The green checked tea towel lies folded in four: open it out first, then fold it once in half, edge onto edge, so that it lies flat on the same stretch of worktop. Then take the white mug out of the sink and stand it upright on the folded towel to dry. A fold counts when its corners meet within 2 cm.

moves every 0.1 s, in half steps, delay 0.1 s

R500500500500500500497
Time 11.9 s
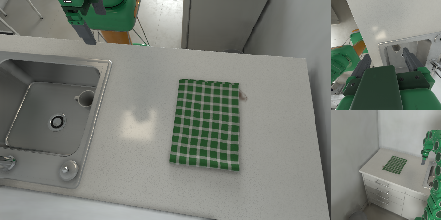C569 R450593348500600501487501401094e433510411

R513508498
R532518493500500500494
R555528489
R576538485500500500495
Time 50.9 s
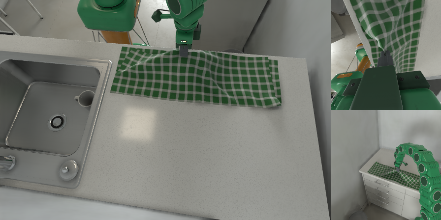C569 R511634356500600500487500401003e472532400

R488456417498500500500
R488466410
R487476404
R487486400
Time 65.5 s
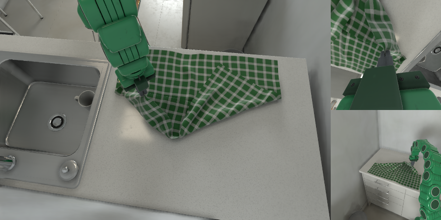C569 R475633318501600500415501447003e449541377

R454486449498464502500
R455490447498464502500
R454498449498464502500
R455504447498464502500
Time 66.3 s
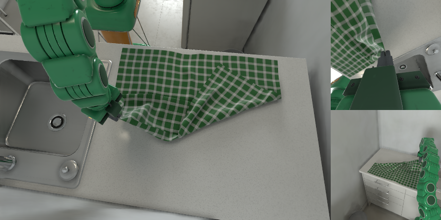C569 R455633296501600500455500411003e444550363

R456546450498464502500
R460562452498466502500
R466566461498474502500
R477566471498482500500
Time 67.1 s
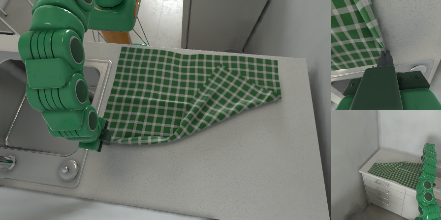C569 R443656282500600499486499401003e441571349

hold
hold
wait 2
R500500500500498500513
hold
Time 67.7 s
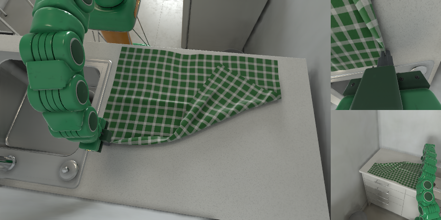C569 R443657282500600499486499401003e441571349

hold
hold
R500498500500500500516
hold
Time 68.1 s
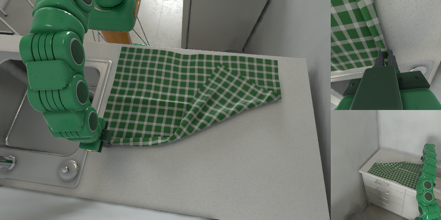C569 R443657282500600499487499401016e440571348

hold
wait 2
R500500500
R498500489
R495500471498500500500
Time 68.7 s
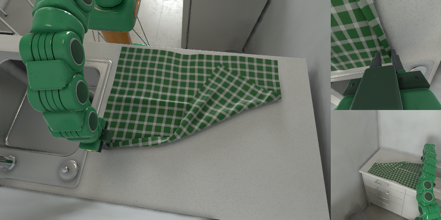C569 R443657282500600499487499401032e441571348

R492502456496500501500
R491502448496502501500e506546465
R504480456494500499500e497516471
R524446480e505482493
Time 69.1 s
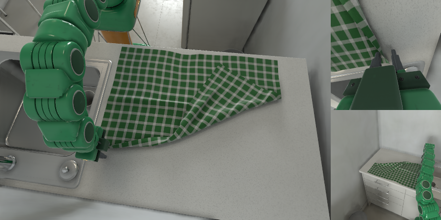C569 R442656273500600497487497401032e442579343

R545426508498496500500e520452516
R563434532498490500500
R573456547500482500503
R577480558502476500500
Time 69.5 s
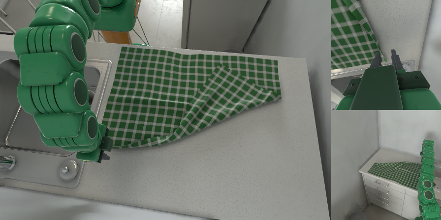C569 R451643274501600494490494401032e446570345

R580494565502474500500
R581498567502472500500
R583500570504472501500
R585500568504472501500
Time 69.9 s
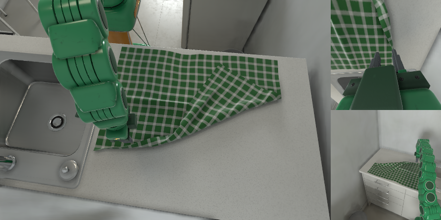C569 R470641289501600495512495401035e455556358

R585498570502470500504
R583500568502470500500
R583500568504470501503
R583498568504470501500
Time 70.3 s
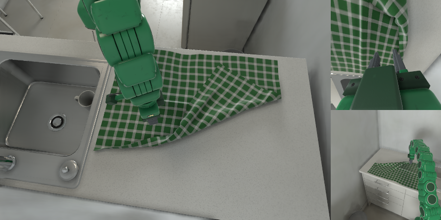C569 R486641302501600496531496405039e462551365

R583500568502472500500
R583502570504472501500
R583502570504472501503
R583500568502470500500
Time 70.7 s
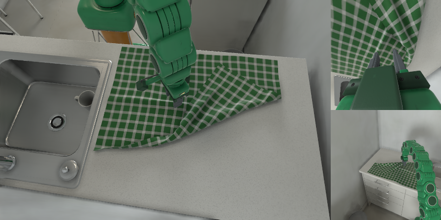C569 R504641317501600497551497414040e473548374

R586500566502470500500
R584502566502472500500
R582508565502474500500
R582518563504474501500
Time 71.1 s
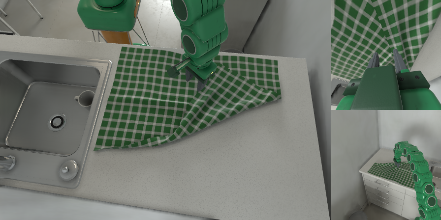C569 R522641332500600499568499427043e485546383

R581530561504476501503
R576542554504478501500
R565544546504482501500
R549538533504488501500
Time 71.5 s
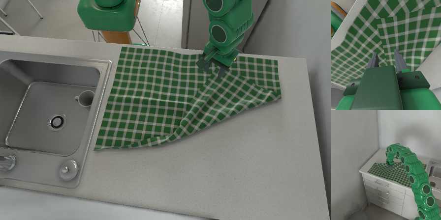C569 R540647344499600501581501441046e499551389

R531526520504492499500
R515512509
hold
hold
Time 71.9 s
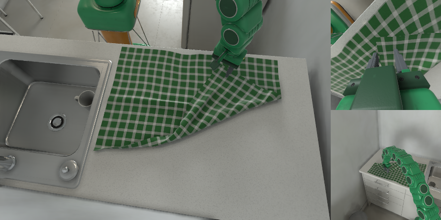C569 R547654350499600504585503447046e505555390

hold
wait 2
R498498498
hold
R500498500
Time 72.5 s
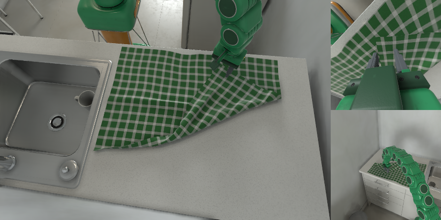C569 R547653349499600504584503446046e505555390

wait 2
R492506499500504500500
R486514498500510500500
R484520497500512500500
R486524498500510502500
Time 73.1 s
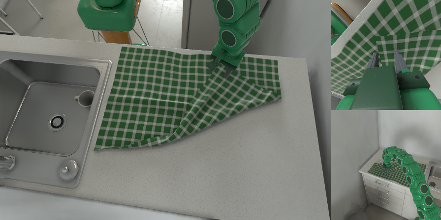C569 R546655349499600503582503443046e504555390

R492522499
R498518500
hold
R500502500
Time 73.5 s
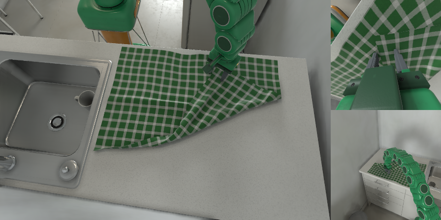C569 R544660349499600503580503440046e504558388

hold
hold
R500502500
R500504500
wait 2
R502504498500500500492
R505504497500500500484
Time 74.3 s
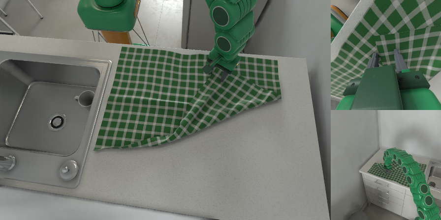C569 R544660349499600503580503440045e504558389

R507504495
R507504495502500500492
R507504495
R505504497500500500493
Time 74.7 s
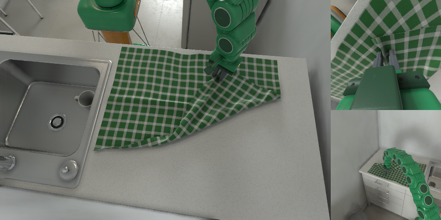C569 R545660347499600503580502440021e504558388

R507504495
R507504495500500500494
R507504495
R505504495502500500495
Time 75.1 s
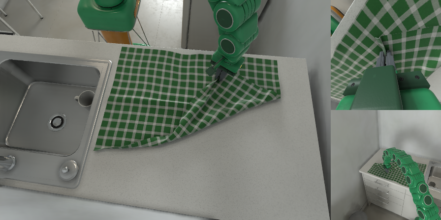C569 R547660346499600503580502440008e505559387

R507504495
R507504495
hold
hold
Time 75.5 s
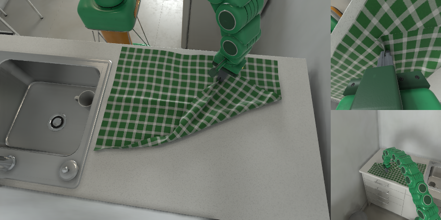C569 R548660345499600503580503440003e506561387

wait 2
R503482494498502500500
R504458487496506499500
R508434475496510499500
R514422466494516497500
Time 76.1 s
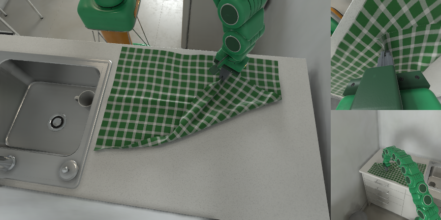C569 R549653343500600501578501437003e506559387

R521424453494522497500
R525436439496526497500
R526446432495530495500
R529456428492532490500e509534461
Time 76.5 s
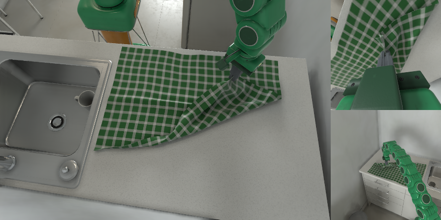C569 R554638332502600498566498425003e507557384

R531466426490534486500e503536458
R531472428489532484500e500536465
R529480430485530481500
R528486432483530479500
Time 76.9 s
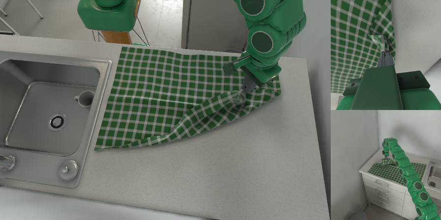C569 R561630315511599488543484411003e509567374

R528492436486528477500
R528494436484528477500
R528496436484528477500
R528498436484526475500
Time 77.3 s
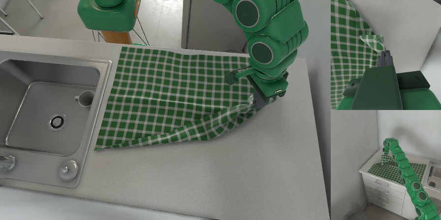C569 R566629303521595476523472407003e509572371

R526502436485526473500
R527506438485526473500
R529512440485524473500
R525516437485524473500
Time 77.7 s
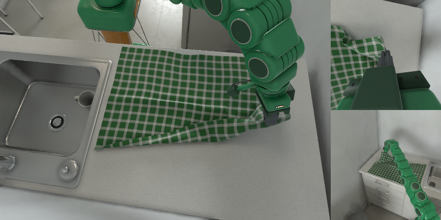C569 R572630289532587462498461408003e510577369

R525522437485524471500
R527530440485522469500
R525540441487520469500
R524546443487520469500
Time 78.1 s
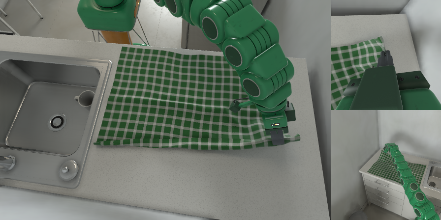C569 R577636275541575448474455414003e511585367

R523552451488516474500
R515560460492512478500
R512558470495510485500
R510546479498506489500
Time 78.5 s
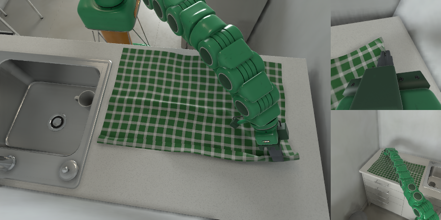C569 R581648265547564439457456421003e512599363

R508530491499504494500
hold
hold
hold
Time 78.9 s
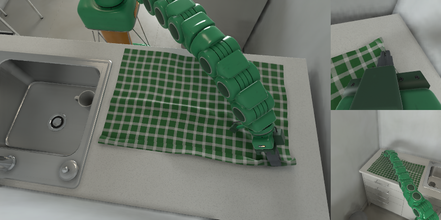C569 R582653264547562438454457422003e513607362

hold
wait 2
R500502500
hold
hold
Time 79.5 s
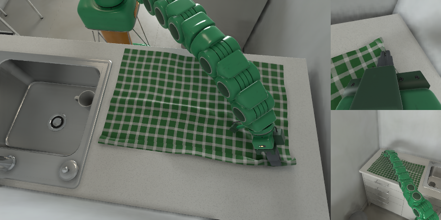C569 R582654264547562438454457422003e513607362

hold
R497504491496500499500
R495508485494500497519
R496506487
hold
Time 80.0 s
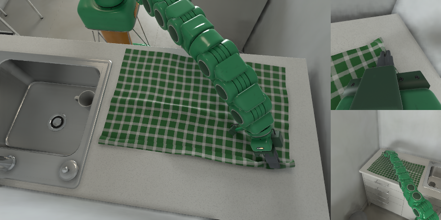C569 R581655262548560436453456423011e513608362

hold
hold
hold
R496498499
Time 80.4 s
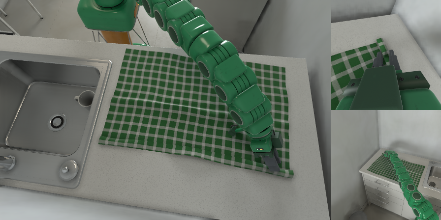C569 R581655261548560436453456423022e512609361

R483496491500500502500
R469496480499502504500
R455496478501502506500
R448496483503500509500
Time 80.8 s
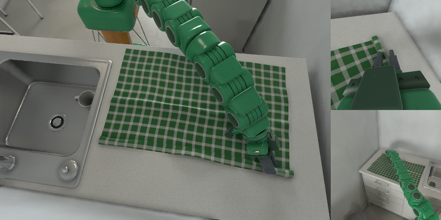C569 R577654259546561436454455424022e511608360

R443498492508500514500
R439502499511500516500
R437502503513498517500
R434500505515498517500
